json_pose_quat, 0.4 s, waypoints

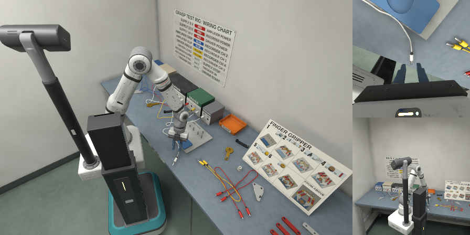R -81 -331 89, -28 18 -94, -54 -84 0, 28. Base. Camera -780 -143 1015, 71 -19 -68, -25 -97 1
{"arm": {"position": [-0.081, -0.331, 0.089], "rotation": [0.049, -0.946, 0.275, 0.163], "gripper": 0.028}, "base": [0.000, 0.000, 0.000]}

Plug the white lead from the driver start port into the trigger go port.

{"arm": {"position": [-0.098, -0.319, 0.080], "rotation": [0.056, -0.932, 0.318, 0.163]}}
